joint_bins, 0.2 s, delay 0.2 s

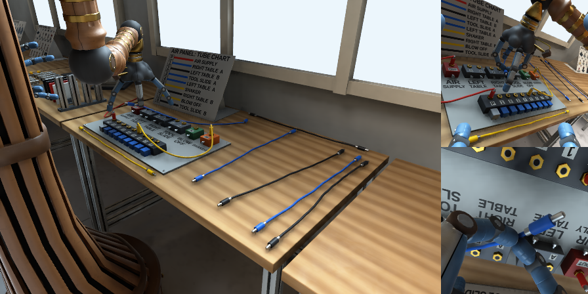R joints -35 -1 -11 101 -1 -100 -16, 390 85 102, 0 0 -100, 47 88 0, 0, tips 0 -8 165, 121 0 174, 0 10 165, -121 0 174. L joints 13 -56 33 98 126 -90 33, 122 298 244, 84 -55 2, -19 -26 95, 195, tips 0 110 179, 110 0 179, 0 -109 179, -109 0 179. Torso joints 623. Camera -220 -1006 505, 63 64 -44, 72 -70 0

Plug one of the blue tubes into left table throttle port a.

126 122 127 130 126 132 112 1 128 128 128 128 128 128 128 128 128 128 128 128 128 128 128 128 128 128 128 255 128 128 128 128 128 128 128 128 128 128 128 128 128
